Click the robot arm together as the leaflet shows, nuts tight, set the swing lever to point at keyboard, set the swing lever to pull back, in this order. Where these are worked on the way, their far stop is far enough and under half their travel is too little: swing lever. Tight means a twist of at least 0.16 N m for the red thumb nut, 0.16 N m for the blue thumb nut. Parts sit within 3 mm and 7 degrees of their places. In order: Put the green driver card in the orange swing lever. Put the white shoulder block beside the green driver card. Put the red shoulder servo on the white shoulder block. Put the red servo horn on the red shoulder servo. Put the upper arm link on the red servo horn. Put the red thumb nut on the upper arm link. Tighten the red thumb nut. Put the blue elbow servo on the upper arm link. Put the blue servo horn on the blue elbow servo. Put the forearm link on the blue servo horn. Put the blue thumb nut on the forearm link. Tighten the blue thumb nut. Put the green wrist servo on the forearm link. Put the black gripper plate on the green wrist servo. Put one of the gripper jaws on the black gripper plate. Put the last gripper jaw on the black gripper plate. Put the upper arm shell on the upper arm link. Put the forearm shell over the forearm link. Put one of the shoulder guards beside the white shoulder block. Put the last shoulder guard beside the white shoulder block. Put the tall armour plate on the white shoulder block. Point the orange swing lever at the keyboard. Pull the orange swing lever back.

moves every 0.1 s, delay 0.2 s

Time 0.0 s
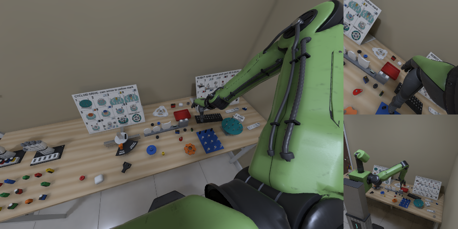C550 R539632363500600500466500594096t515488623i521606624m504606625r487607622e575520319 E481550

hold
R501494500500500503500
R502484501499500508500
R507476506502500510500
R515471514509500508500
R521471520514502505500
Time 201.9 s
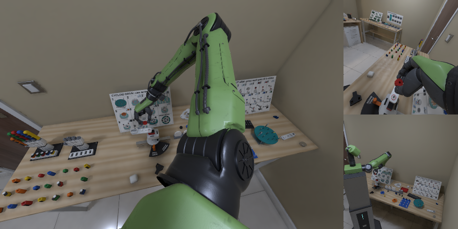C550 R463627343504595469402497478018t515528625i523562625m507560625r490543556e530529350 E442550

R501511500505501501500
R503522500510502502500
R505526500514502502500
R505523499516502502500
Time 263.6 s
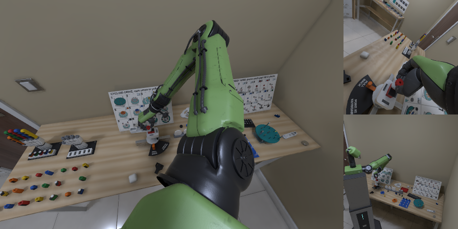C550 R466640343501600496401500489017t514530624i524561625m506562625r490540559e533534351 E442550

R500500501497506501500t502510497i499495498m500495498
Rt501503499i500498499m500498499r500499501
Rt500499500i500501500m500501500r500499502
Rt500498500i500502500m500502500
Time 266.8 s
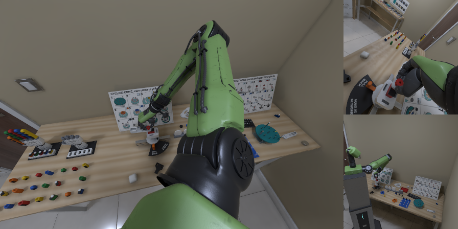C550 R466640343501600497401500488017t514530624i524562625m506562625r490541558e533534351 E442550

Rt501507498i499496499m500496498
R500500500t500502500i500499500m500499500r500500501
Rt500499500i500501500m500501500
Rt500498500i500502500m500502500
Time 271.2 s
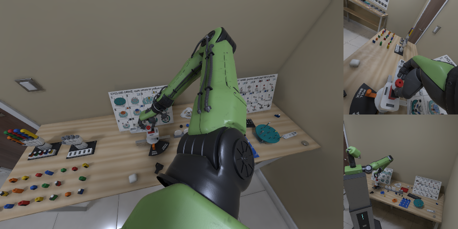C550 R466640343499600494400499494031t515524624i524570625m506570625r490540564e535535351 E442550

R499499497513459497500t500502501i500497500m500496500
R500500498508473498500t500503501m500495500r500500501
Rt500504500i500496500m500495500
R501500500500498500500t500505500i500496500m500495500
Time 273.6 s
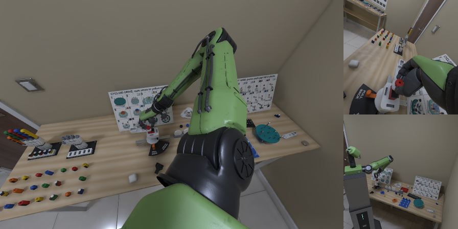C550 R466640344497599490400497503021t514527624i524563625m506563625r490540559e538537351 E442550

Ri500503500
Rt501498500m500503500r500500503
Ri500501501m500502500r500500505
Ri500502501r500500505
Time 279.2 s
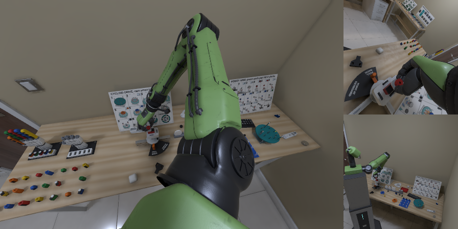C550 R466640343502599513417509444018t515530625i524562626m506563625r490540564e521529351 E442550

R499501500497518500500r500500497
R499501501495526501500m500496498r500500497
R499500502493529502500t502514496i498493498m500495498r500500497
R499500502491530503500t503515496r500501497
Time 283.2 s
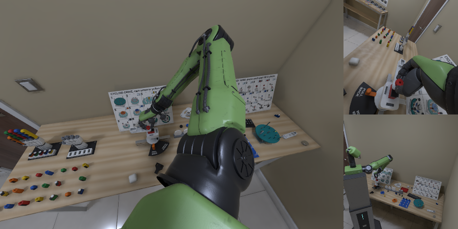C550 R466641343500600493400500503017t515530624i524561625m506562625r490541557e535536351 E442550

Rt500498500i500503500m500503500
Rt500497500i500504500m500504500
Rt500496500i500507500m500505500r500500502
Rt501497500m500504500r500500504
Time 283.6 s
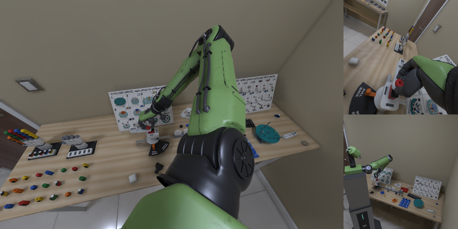C550 R466641343500600493400500503023t514526624i524564625m506565625r490540559e535536351 E442550

Rt501499500r500500505
Rm500502500r500500504
Rr500500503
R500500499503491499500
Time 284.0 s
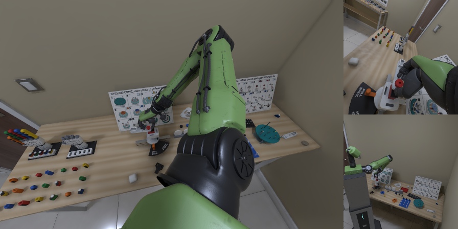C550 R466641344499600493400500503031t515524624i524569625m506569625r490540564e535536351 E442550

R499500498509475497500
R499499497513462496500
R499499497513456497500
R501499497508465498500t500505500i500495500m500496500
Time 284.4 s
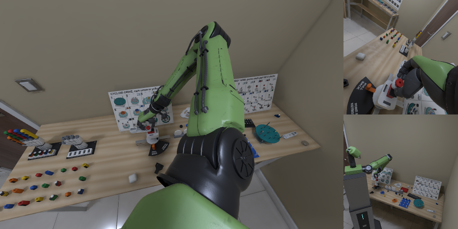C550 R465640343503600504404504473031t515524624i524569625m506570625r490540566e528532351 E442550

R501500499503482499500
R501500500501495500500i500495500m500496500
Rt500499500i500495500m500496500
Ri500495500m500496501
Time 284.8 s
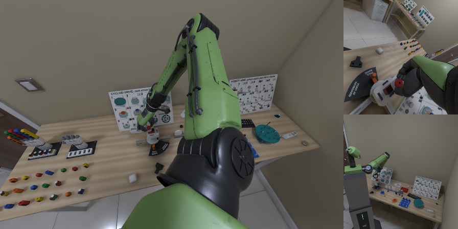C550 R466640343502599513418509444023t515528624i524565625m506566625r490540566e522529351 E442550

Ri500499500m500496501
Rm500495500
Rm500494500
Rt500505499i499496499m500498498
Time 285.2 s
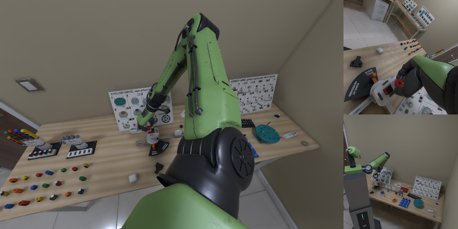C550 R466640343502599513418509444021t515526624i524562626m506562626r490540566e522529351 E442550

Rt501509498i499494498m500496497r500500498
Rt501513497i499493498m500494497r500500497
Rt501509498i499495499m500495498
R500500500499507500500i499495499r500500497
R499501501497518500500r500500497
R499501502495526501500r500500497
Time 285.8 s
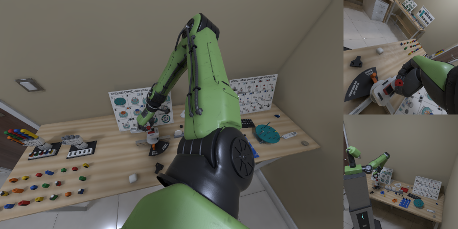C550 R466640343502599513417509445018t515528624i524561625m506561625r490540563e522529351 E442550

R500501502493529502500
R500501502491530503500t501510498i499494498r500501497
R501500503490529503500t502512497m500494498
R501500502491522503500t502513497i499493498
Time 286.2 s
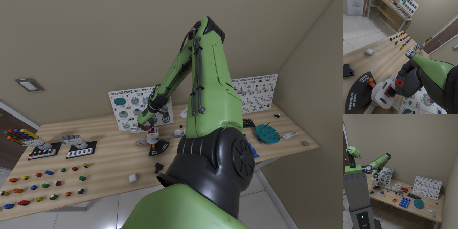C550 R465640343503600503403504478018t514528624i524560625m506561625r490540559e530533351 E442550

R500501501495511502500r499501499
R500501500t501506499i499497499m499496499
Rt500499500i499500500m500499500r500500501
Rt500498500i500502500m500501500r501499501
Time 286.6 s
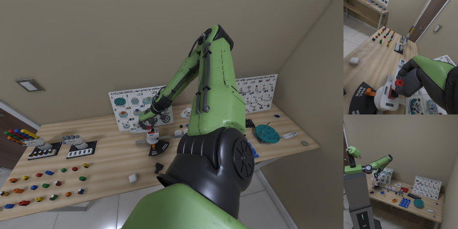C550 R465640344500600493400500503017t514529624i524560625m507561625r490542557e535535351 E442550

Rt500497500i500503500m500503500
Rt500497500i500504500m500504500
Rt500496500i500507500m500507500r500500502
Rt501498500i500506500r500499505
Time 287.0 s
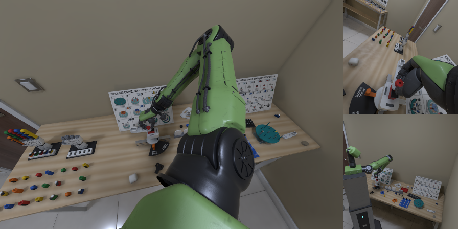C550 R466641343500600493400500503023t514526624i524563626m506563625r491541558e535536351 E442550

Rt501500500r500499506
Rr500500505
hold
R500499499504491499500r499500502
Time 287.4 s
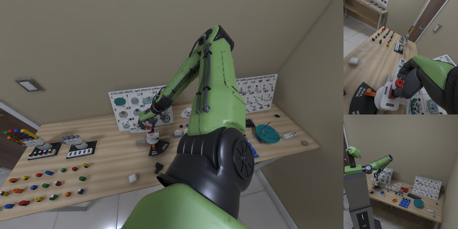C550 R466641343500600493400500503031t514524624i524569626m507570625r491540563e535536351 E442550

R499499498510475497500
R499499497513462496500r500500501
R499500497512456497500
R500500498508465498500
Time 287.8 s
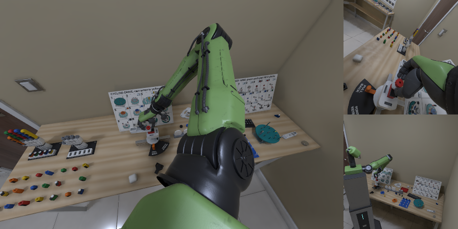C550 R466641343503600502402503480031t515524624i524570626m507570625r490540566e528532351 E442550

R501499499503482499500
R501499500
R501500500500500500500
hold
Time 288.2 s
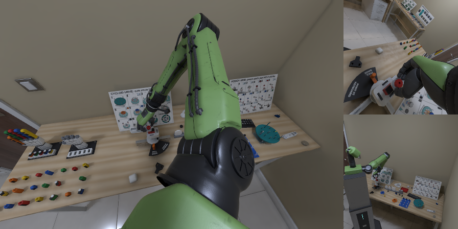C550 R466640343502599513418509444031t515524624i524570626m507570625r490540566e522529351 E442550

hold
R499501499
R499501499501500500500t500503500i500495500m500495500
Rt500504500i500494500
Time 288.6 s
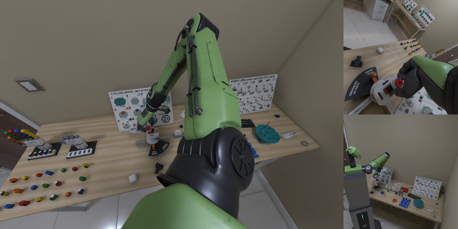C550 R466640343502599513418509444031t515524624i524570626m507570625r490540566e522529351 E442550

Ri500494500m500494500
Rt500504501i500494500m500494500
Rt500499500i500494500m500494500
Ri500496500m500494500
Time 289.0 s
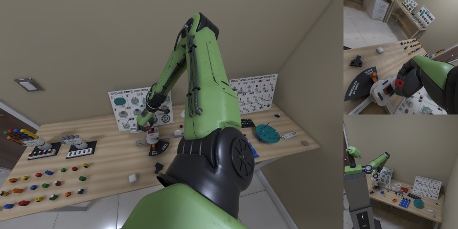C550 R466640343502599514418509444022t515527624i524563626m507564626r490540566e521529351 E442550

Rt501506498i499497498m500498498r500500499
Rt501513497i499496498m499496497r500500497
R501500501500502499500t502518496i499494498m499495497
R500500501497512500500t501516496i499493498r500500497
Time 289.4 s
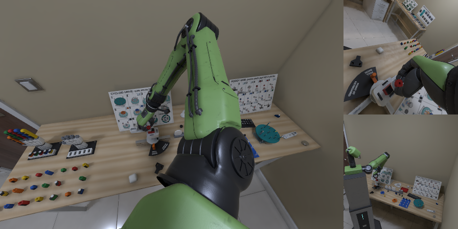C550 R466640343502599514418509444019t515527624i524561625m507561626r490540566e521529351 E442550

R500500501495523501500t501514496i498492497m500493497r500500497
R500500501493529502500r500500497
R500500502491530503500r500500497
R500500502490529503500
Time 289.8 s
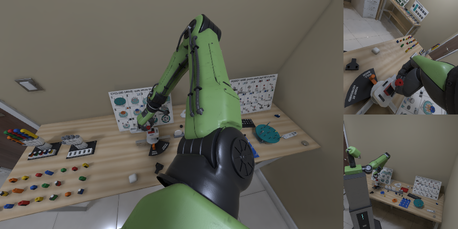C550 R466641343504600508407507463017t514529624i524561625m506561625r490540561e526531351 E442550

R501500502490526504500r500501497
R500500501493516503500
R500500500497506501500t502510498i499494499m500495498
Rt501503499i500498499m500498499r500499501
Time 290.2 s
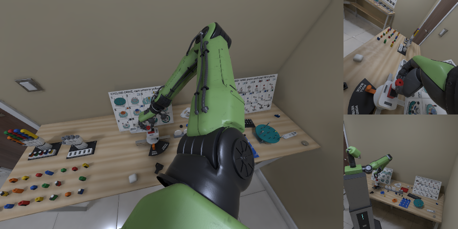C550 R466641343500600493400500501017t514530624i524561625m506561625r490541558e536536351 E442550

R499500500500500500500t500499500i500501500m500501500r500499502
Rt500498500i500502500m500502500
Rt500497500i500504500m500503500
Rt500496500i500505500m500504500
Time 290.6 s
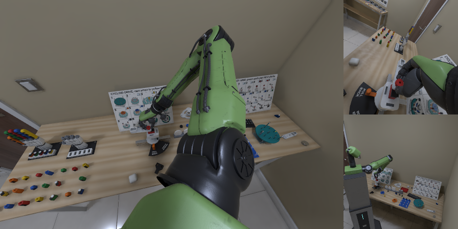C550 R466641344499600492400500503020t514528624i524562625m506562625r490540559e536536351 E442550

Rt501496500i500506500m500506500r500500503
Rt501498500r500500505
Rr500500505
Rr500500504
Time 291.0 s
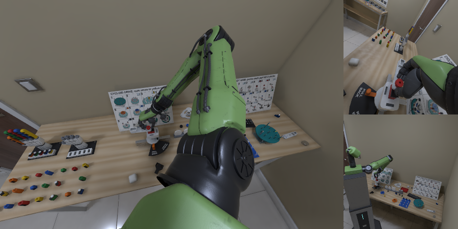C550 R466641344499600492400499503030t514524624i524568625m506568625r490540561e536536351 E442550

R500500499501497500500
R500499498507483498500
R499499497512468496500
R499499497514459496500
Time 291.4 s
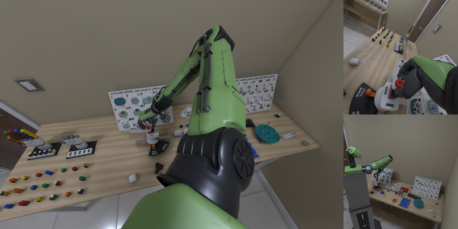C550 R466641343500600493400500499031t514523624i524570626m506570625r490540566e533535351 E442550

R499501497512458497500t501503500i500495500m500496500
R500501498507473498500t501504500i500494500m500495500
Ri500494500m500495500
Rt500503501i500494500m500495500
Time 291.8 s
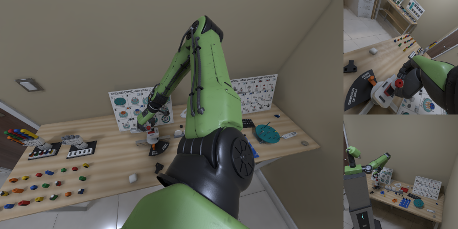C550 R466640343503599513416509447028t515525624i524567626m506568625r490540566e522529351 E442550

R501499500500500500500t500498500i500494500m500495500
Ri500496500m500495500
Rt500504499i499497499m500498499
Rt501511498i499495498m500497498r500500498
